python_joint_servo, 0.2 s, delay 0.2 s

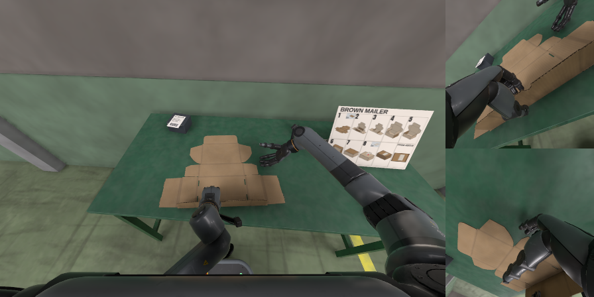R joints 31 47 -32 76 94 -69 108, 616 -204 76, 14 97 -20, -3 -19 -98, 96, tips 17 -13 122, 29 106 123, 6 107 125, -18 107 121. L joints -16 17 -57 123 -38 -76 56, 361 30 61, 9 0 -100, -100 -3 -9, 36, tips 17 -22 123, 26 -73 125, 6 -75 124, -15 -75 121. Torso joints 765. Base. Head 0 49. Camera 128 0 667, 66 0 -75, 0 -100 0
right.servo_j([0.534, 0.815, -0.552, 1.329, 1.649, -1.211, 1.885])
right.gripper.move(0.096)
right.move_thumb(0.017, -0.013, 0.122)
right.move_index(0.029, 0.106, 0.123)
right.move_middle(0.006, 0.107, 0.125)
right.move_ring(-0.018, 0.107, 0.121)
left.servo_j([-0.280, 0.296, -0.993, 2.147, -0.662, -1.318, 0.982])
left.gripper.move(0.036)
left.move_thumb(0.017, -0.022, 0.123)
left.move_index(0.026, -0.073, 0.125)
left.move_middle(0.006, -0.075, 0.124)
left.move_ring(-0.015, -0.075, 0.121)
torso.move(0.765)
base.move(0.000, 0.000, 0.000)
head.move(-0.002, 0.852)

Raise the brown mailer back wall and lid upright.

right.servo_j([0.533, 0.817, -0.554, 1.333, 1.644, -1.211, 1.888])
right.move_middle(0.006, 0.106, 0.125)
left.servo_j([-0.281, 0.298, -0.992, 2.147, -0.661, -1.316, 0.982])
left.gripper.move(0.031)
left.move_thumb(0.017, -0.025, 0.124)
left.move_index(0.026, -0.070, 0.125)
left.move_middle(0.006, -0.070, 0.124)
left.move_ring(-0.015, -0.070, 0.121)
head.move(-0.005, 0.854)
